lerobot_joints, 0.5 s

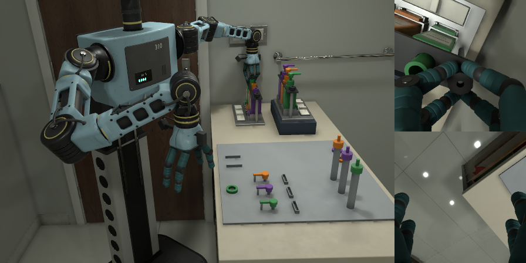R joints 55 45 -44 104 70 -114 -44, 471 -230 247, 0 0 -100, 0 100 0, 112, tips 19 -66 131, 19 66 131, -19 66 131, -19 -66 131. L joints 88 117 -109 48 106 -76 -102, 41 778 157, 1 -2 -100, -86 51 -2, 2, tips 19 9 130, 19 -10 130, -19 -6 130, -19 7 130. Torso joints 788. Base. Camera 983 -803 720, -58 69 -43, 78 63 -4
{"right_j1.pos": 55.3, "right_j2.pos": 44.9, "right_j3.pos": -44.1, "right_j4.pos": 104.5, "right_j5.pos": 70.1, "right_j6.pos": -113.6, "right_j7.pos": -44.5, "right_grip.pos": 100, "right_thumb_x.pos": 18.6, "right_thumb_y.pos": -65.9, "right_thumb_z.pos": 131.2, "right_index_x.pos": 18.6, "right_index_y.pos": 65.7, "right_index_z.pos": 131.2, "right_middle_x.pos": -18.6, "right_middle_y.pos": 65.7, "right_middle_z.pos": 131.2, "right_ring_x.pos": -18.6, "right_ring_y.pos": -65.7, "right_ring_z.pos": 131.2, "left_j1.pos": 88.3, "left_j2.pos": 117.4, "left_j3.pos": -109.2, "left_j4.pos": 48.4, "left_j5.pos": 105.6, "left_j6.pos": -76.1, "left_j7.pos": -101.9, "left_grip.pos": 2, "left_thumb_x.pos": 19.5, "left_thumb_y.pos": 8.7, "left_thumb_z.pos": 129.8, "left_index_x.pos": 18.6, "left_index_y.pos": -10.0, "left_index_z.pos": 130.5, "left_middle_x.pos": -18.6, "left_middle_y.pos": -5.6, "left_middle_z.pos": 130.2, "left_ring_x.pos": -18.6, "left_ring_y.pos": 6.6, "left_ring_z.pos": 130.2, "t1.pos": 788.3, "forward.pos": 0.0, "left.pos": 0.0, "turn_left.pos": 0.0}

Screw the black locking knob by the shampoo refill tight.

{"right_j1.pos": 55.2, "right_j2.pos": 45.0, "right_j3.pos": -44.1, "right_j4.pos": 104.6, "right_j5.pos": 70.1, "right_j6.pos": -113.6, "right_j7.pos": -44.4, "right_grip.pos": 100, "right_thumb_x.pos": 18.6, "right_thumb_y.pos": -65.8, "right_thumb_z.pos": 131.2, "right_index_x.pos": 18.6, "right_index_y.pos": 65.7, "right_index_z.pos": 131.2, "right_middle_x.pos": -18.6, "right_middle_y.pos": 65.7, "right_middle_z.pos": 131.2, "right_ring_x.pos": -18.6, "right_ring_y.pos": -65.7, "right_ring_z.pos": 131.2, "left_j1.pos": 90.2, "left_j2.pos": 117.9, "left_j3.pos": -108.9, "left_j4.pos": 48.9, "left_j5.pos": 103.0, "left_j6.pos": -77.0, "left_j7.pos": -138.8, "left_grip.pos": 0, "left_thumb_x.pos": 18.3, "left_thumb_y.pos": 4.9, "left_thumb_z.pos": 128.4, "left_index_x.pos": 18.6, "left_index_y.pos": 0.6, "left_index_z.pos": 125.8, "left_middle_x.pos": -18.6, "left_middle_y.pos": 2.8, "left_middle_z.pos": 126.5, "left_ring_x.pos": -18.6, "left_ring_y.pos": -3.3, "left_ring_z.pos": 125.4, "t1.pos": 788.3, "forward.pos": -0.1, "left.pos": -0.1, "turn_left.pos": 0.0}
